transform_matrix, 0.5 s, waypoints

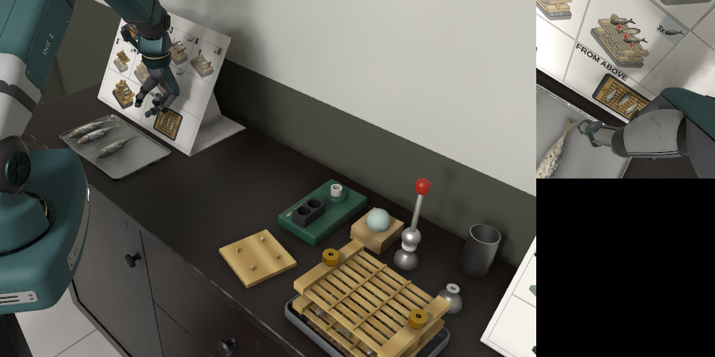R 232 530 947, -53 -25 -81, 72 38 -58, 0, tips 63 38 116, 20 46 119, 5 40 64. Base. Camera 343 -625 1597, 12 79 -60, 99 -15 1
matrix: -0.450 0.721 -0.527 0.232 0.893 0.379 -0.245 0.530 0.023 -0.581 -0.814 0.947; gripper: 0.000; thumb: 0.063 0.038 0.116; index: 0.020 0.046 0.119; middle: 0.005 0.040 0.064
base: 0.000 0.000 0.000

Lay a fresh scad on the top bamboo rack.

matrix: -0.565 0.659 -0.496 0.100 0.825 0.452 -0.340 0.570 0.001 -0.601 -0.799 0.898; index: 0.020 0.045 0.119
